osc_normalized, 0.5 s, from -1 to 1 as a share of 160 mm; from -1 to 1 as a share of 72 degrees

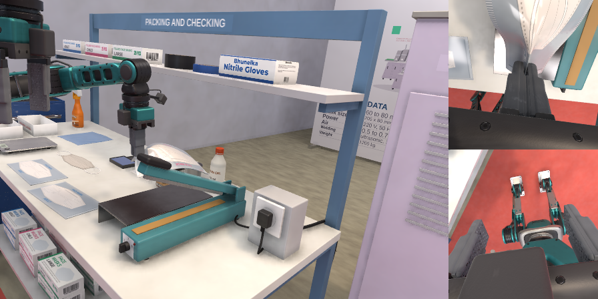R 346 26 378, 0 0 -100, 0 -100 0, 94. L 440 385 215, 5 4 -100, 68 -74 0, 3. Camera 622 -464 482, 6 96 -27, 99 -3 10

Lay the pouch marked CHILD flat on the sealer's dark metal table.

[0.000, 0.000, 0.000, 0.000, 0.000, 0.000, -1.00, 0.011, -0.022, -0.047, 0.001, 0.000, -0.026, 1.00]
